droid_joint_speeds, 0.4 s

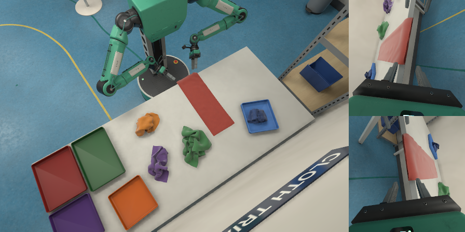R joints 54 48 -121 139 -36 -71 20, 358 -92 784, 75 47 -46, 53 0 85, 50. L joints 45 53 -112 139 -39 -65 16, 360 105 784, 76 -47 -45, -51 0 -86, 50. Torso joints 591. Base. Camera 1024 -467 2015, -31 17 -94, 53 85 -1

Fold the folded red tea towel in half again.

[-0.19, -0.08, -0.06, -0.26, -0.70, -0.15, 0.03, 0.52, -0.17, -0.08, -0.03, -0.25, -0.70, -0.09, 0.11, 0.52, 0.000, 0.000, 0.000, 0.000]
